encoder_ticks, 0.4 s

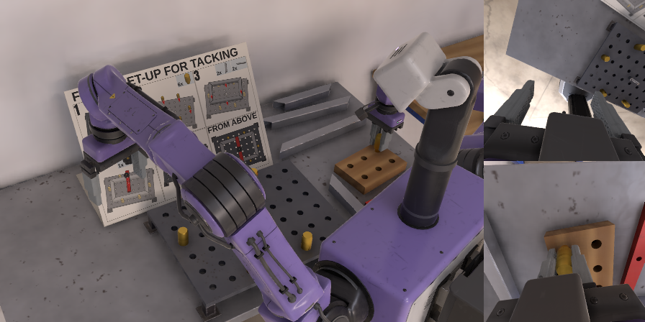R joints 145 88 18 94 65 87 -103, 426 -539 56, 0 0 -100, -99 13 0, 24. L joints 161 18 13 85 8 -96 40, 519 275 376, 0 0 -100, 0 -100 0, 94. Torso joints 748. Base. Camera -244 767 1226, 50 -55 -66, -72 -69 3
3692,3045,2257,3116,2793,3032,878,24,3879,2249,2195,3017,2137,961,2500,94,748,0,0,2048

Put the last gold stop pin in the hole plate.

3766,3112,2338,3199,2648,3250,839,0,3880,2250,2194,3018,2136,962,2499,94,748,0,0,2048
